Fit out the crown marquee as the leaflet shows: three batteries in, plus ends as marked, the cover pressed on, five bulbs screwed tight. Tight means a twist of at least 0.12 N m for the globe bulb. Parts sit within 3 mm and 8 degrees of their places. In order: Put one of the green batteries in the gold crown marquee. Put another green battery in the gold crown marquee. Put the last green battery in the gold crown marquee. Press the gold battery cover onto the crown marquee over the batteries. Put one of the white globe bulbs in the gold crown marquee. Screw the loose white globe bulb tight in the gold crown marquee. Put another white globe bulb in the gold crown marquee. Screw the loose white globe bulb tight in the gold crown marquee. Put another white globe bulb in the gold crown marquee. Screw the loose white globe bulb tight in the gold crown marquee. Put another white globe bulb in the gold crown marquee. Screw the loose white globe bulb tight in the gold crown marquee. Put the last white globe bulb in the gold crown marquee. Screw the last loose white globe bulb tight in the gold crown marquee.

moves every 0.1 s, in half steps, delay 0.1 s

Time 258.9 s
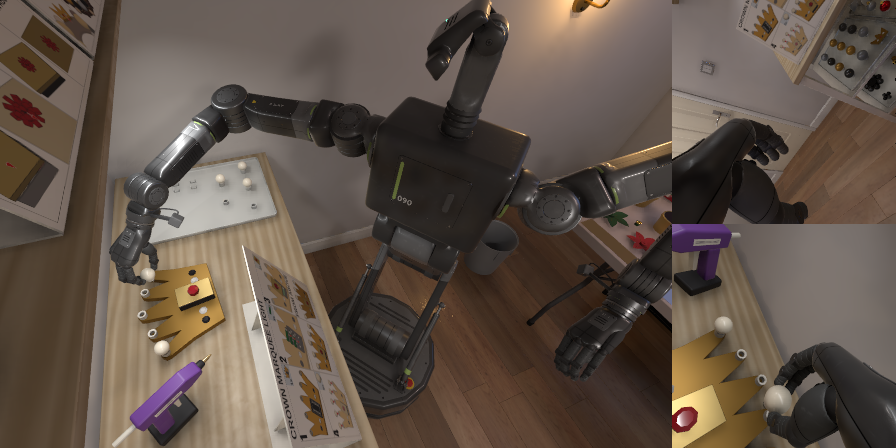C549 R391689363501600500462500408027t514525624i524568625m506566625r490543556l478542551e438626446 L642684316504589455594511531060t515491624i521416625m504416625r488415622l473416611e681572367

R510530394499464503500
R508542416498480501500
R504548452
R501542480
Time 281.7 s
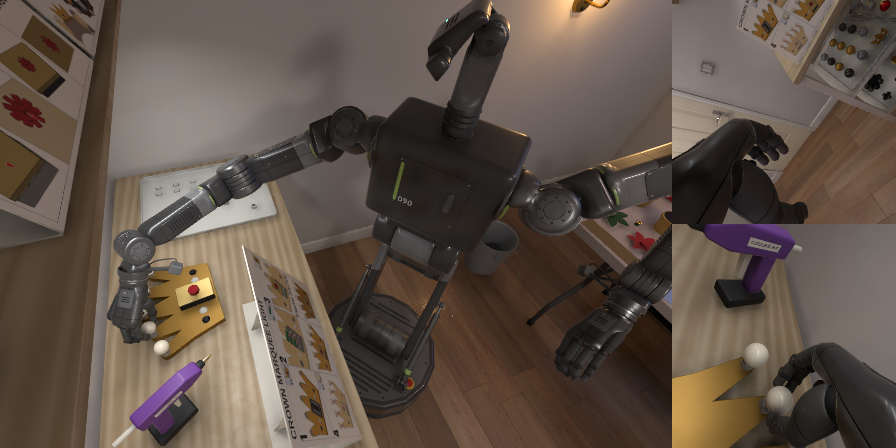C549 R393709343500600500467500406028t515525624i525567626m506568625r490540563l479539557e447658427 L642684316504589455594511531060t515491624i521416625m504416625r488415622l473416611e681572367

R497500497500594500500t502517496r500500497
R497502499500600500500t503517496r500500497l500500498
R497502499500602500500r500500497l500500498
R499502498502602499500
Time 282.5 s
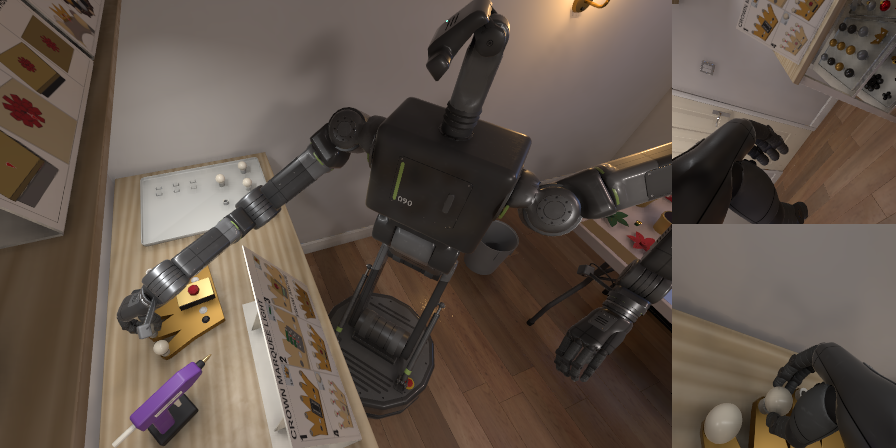C549 R392709343499600499402499519027t515524624i524566626m506567625r490541557l479540552e459669404 L642685316504589455594511531060t515491624i521416625m504416625r488415622l473416611e680572367

R501500497504550499500r500502499l500501499
hold
R502500499502502499500t503516496m500494498
R502500499t503512497i498492498m500496498
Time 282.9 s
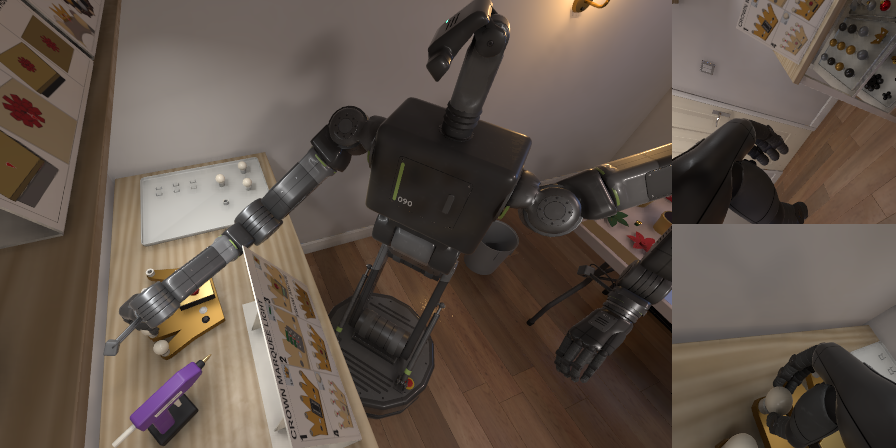C549 R392709343499600500412499548027t515525624i524566626m506567625r490542556l478542551e460667396 L642685316504589455594511531060t515491624i521416625m504416625r488415622l473416611e680572367

Rt502510498i498493499m500496499
Rt501504499i499497499m500498499
R501500497t499500500i500499500m500499500
Rt500499500i500500499m500501500
R501500497499496498500t500498500i500501500m500501500
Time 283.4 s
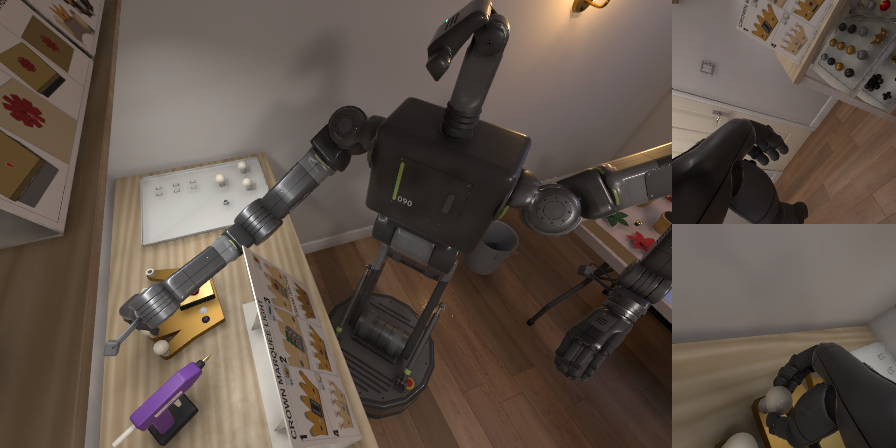C549 R393709343499600500412499548030t515523624i524568626m506569625r490543556l478542551e460667396 L642685316504589455594511531060t515491624i521416625m504416625r488415622l473416611e681572367

R501502497499464498500t500497500i500502500m500502500
R499502498500422500500t500496500i500503500m500503500
R498500501500396500500m500503499
R498500501500390500500
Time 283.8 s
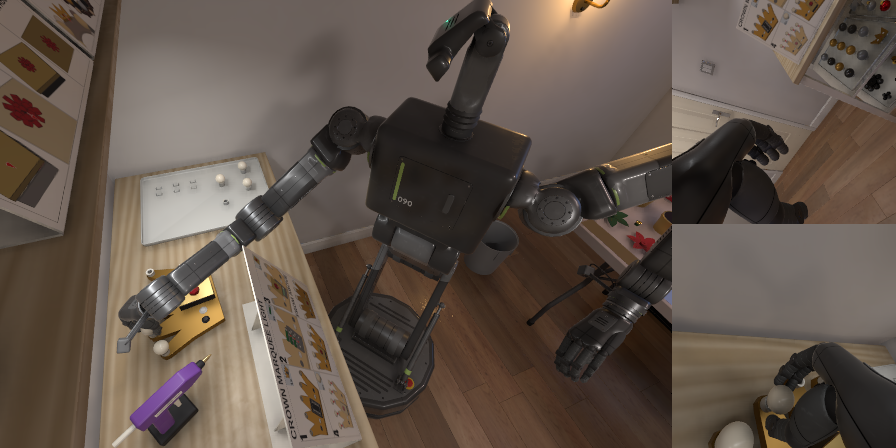C549 R393710342499600500401499514036t515520624i524571626m506572625r490543556l478542551e458670410 L642685315504589455594511531060t515491624i521416625m504416625r488415622l473416611e681572367

R498498501498390501500i500503500m500501500r500499502l500499501e468484594
R497498499497390499500t500501500i500502500r500499504l500499503
R497498499497394499500l501498506
R497498499497402499500r500499506
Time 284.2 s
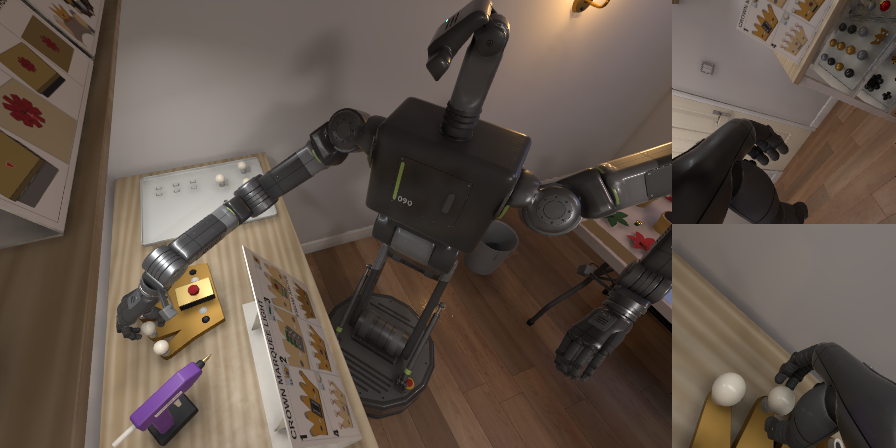C549 R393710342500600500427500432039t515520624i524574626m506573625r490541559l478540554e452666425 L642684316504589455594511531060t515491624i521416625m504416625r488415622l473416611e681572367

R497496499498406501500
R497498499498408501500r500499505l500500502
R497498497499414498500r500500502l500500502
R497498497499444498500r500500502
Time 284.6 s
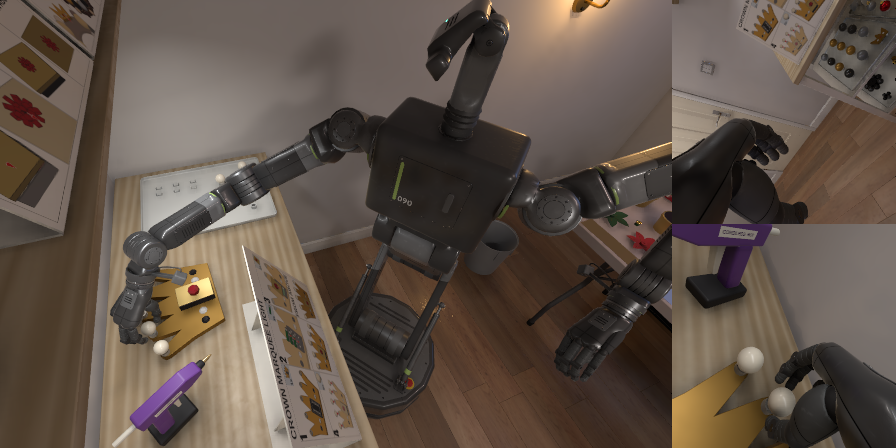C549 R393710342500600500483500401038t515520624i524574626m506573625r490540565l479539558e448659422 L642684316504589455594511531060t515491624i521416625m504416625r488415622l473416611e681572367

R499498496497476499500l500500502
hold
R500498500500500500500
hold
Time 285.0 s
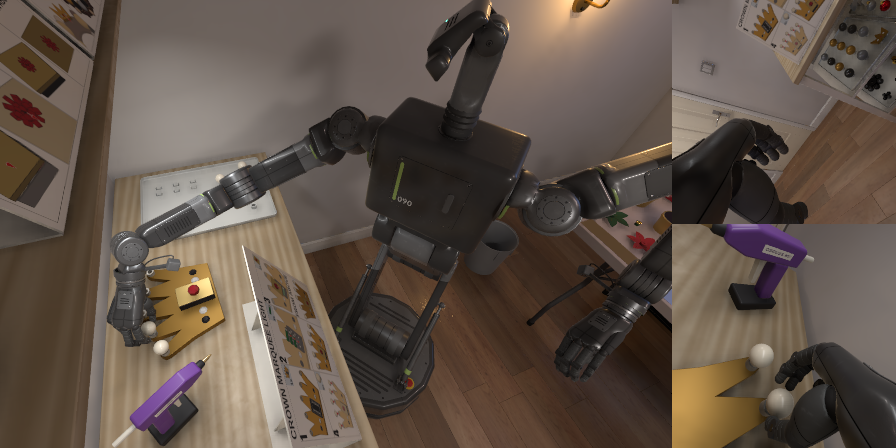C549 R393709342500600499494499400039t515520624i524574626m506573625r490540566l478539560e447658420 L642685316504589455594511531060t515491624i521416625m504416625r488415622l473416611e681572367

hold
R498500501t500505500i499493499m500496500
hold
R498498501i500494500m500496500
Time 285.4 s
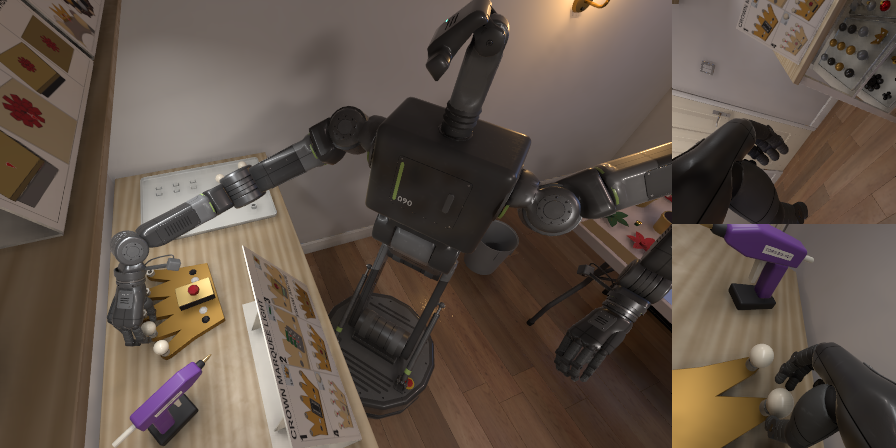C549 R393709342500600499494499400032t515523624i524568625m506570625r490540566l478539560e447658420 L642685316504589455594511531060t515491624i521416625m504416625r488415622l473416611e681572367

R498498501500502500500t500499500i500496500m500496500
Ri500501500m500496500
R497498499500508500500t500502500i500499500m501500500
R499500498500538500500t501509499i499495499m500498499r500500499l501500499e511520524
